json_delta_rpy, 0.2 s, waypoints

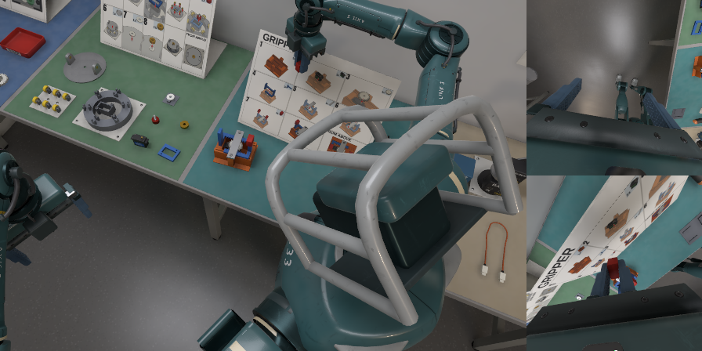R 475 -403 273, -1 -1 -100, -96 26 0, 16. L 444 301 387, -1 0 -100, 1 -100 0, 110. Base. Camera 40 243 1040, 31 -38 -87, -72 -69 4

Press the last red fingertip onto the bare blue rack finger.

{"right": {"position": {"x": 19.8, "y": 49.0, "z": -19.6}, "rotation": {"roll": 0.1, "pitch": -0.1, "yaw": 7.5}, "grip": 0.00}, "left": {"position": {"x": 0.0, "y": 0.1, "z": -0.1}}, "base": {"forward": 0.0, "left": 0.1, "turn_left": 0.0}}
